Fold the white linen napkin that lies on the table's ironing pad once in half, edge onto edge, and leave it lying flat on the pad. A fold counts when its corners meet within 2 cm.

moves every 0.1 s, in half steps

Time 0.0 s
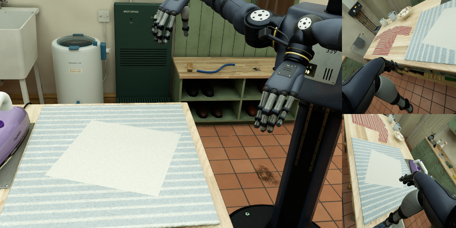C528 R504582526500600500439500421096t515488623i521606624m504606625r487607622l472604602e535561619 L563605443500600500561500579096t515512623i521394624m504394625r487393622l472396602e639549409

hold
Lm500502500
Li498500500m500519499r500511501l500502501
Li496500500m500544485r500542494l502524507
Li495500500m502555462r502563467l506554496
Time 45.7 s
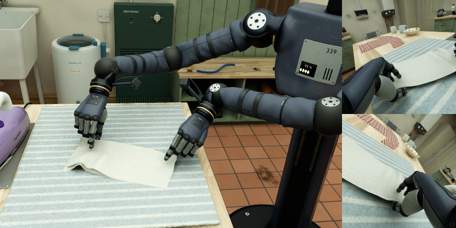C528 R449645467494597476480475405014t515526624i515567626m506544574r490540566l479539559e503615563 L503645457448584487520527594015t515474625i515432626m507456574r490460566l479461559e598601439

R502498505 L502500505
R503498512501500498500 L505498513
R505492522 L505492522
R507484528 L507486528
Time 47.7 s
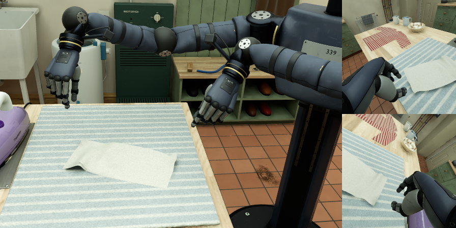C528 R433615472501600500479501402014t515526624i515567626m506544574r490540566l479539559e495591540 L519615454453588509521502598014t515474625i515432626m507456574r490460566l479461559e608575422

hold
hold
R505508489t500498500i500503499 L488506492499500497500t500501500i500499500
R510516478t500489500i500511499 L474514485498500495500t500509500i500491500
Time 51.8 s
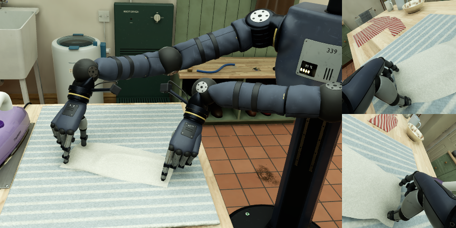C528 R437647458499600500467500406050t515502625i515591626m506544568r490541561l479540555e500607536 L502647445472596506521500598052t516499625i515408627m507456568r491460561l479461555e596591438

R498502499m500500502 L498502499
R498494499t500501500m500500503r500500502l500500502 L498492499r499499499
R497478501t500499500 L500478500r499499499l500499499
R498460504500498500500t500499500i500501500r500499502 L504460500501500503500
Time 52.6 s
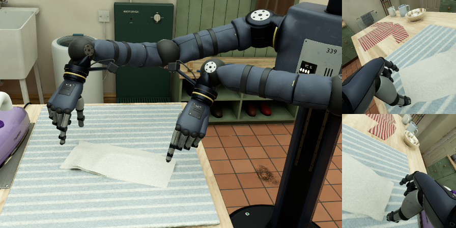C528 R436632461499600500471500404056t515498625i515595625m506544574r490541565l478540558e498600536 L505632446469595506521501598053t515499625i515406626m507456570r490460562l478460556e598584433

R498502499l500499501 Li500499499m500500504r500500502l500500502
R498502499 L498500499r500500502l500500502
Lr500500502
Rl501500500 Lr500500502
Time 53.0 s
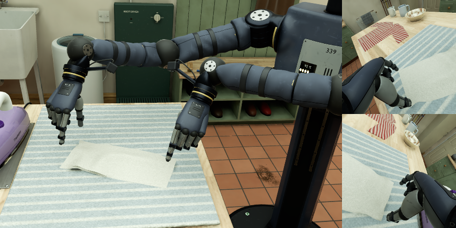C528 R435633461500600500471500404057t515498625i515595625m506544574r490540566l478539559e498600536 L505632446469595506521500598056t515501625i515405625m507456574r490460565l478460558e598584433

L502500501
Ll501501501
R497496505 L505496503
R491482515500498500500 L518482504501500503500
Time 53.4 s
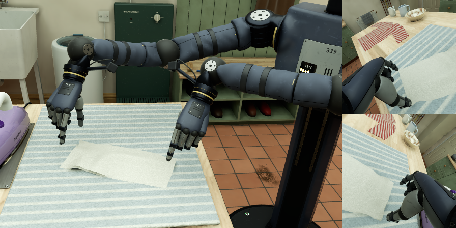C528 R435632461500600500471500404057t515498625i515595625m506544574r490540566l479539559e497600536 L505632447469595506521500598056t515501625i515405625m507456574r490460566l479461559e599583433

R484464525500496500500 L534466507500500504500
R479450534500494500500 L548454511502500505500
R475444539500494500500 L553446514502500505500
R471444542500492500500 L553444514502500505500
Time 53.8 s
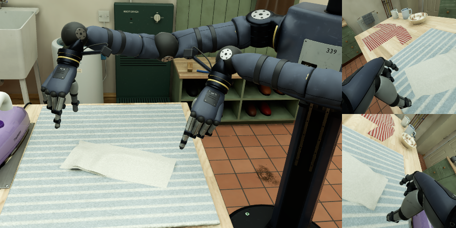C528 R430622468500600500474500403056t515498625i515595625m506544574r490540566l479539559e496593536 L514622449465594507521500598056t516501625i515405625m507456574r490460566l479461559e604579426

R473448538500492500500 L549448514502500505500e525462474
R478456532500494500500 L541458511503500504500e523458480
R487468523 L532470506501500503500e518468486
R495484511 L516486503
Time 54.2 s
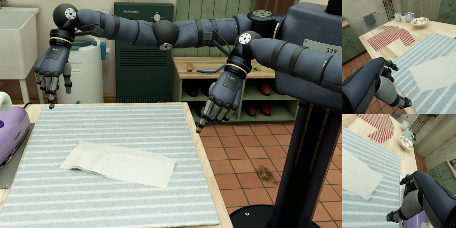C528 R425613475500600499479499402057t515498625i515595625m506544574r490540566l479539559e495584534 L523613452462592508521500598056t516501625i515405625m507456574r490460566l479461559e609571421

hold
hold
hold
R500500500
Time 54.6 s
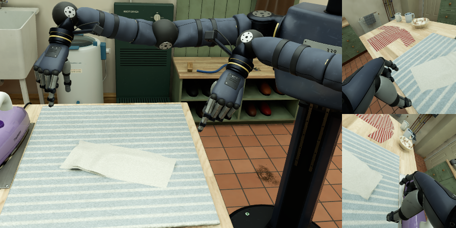C528 R425613476500600500479500402057t515498625i515595625m506544574r490540566l479539559e495583534 L524613452462592508521500598056t516501625i515405625m507456574r490460566l479461559e609571421

hold
hold
hold
hold
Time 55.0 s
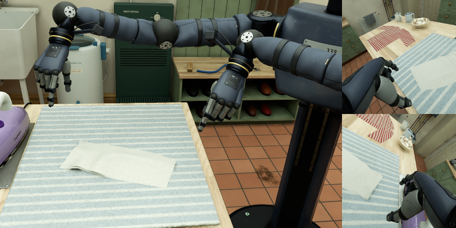C528 R425613476500600500479500402057t515498625i515595625m506544574r490540566l479539559e495583534 L524613452462592508521500598056t516501625i515405625m507456574r490460566l479461559e609571421

hold
hold
hold
hold
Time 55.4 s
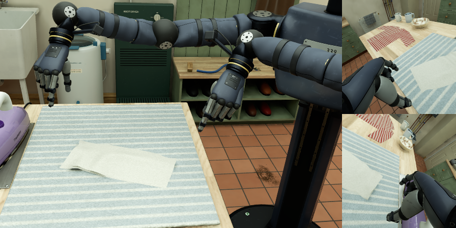C528 R425613476500600500479500402057t515498625i515595625m506544574r490540566l479539559e495583534 L524613452462592508521500598056t516501625i515405625m507456574r490460566l479461559e609571421

done
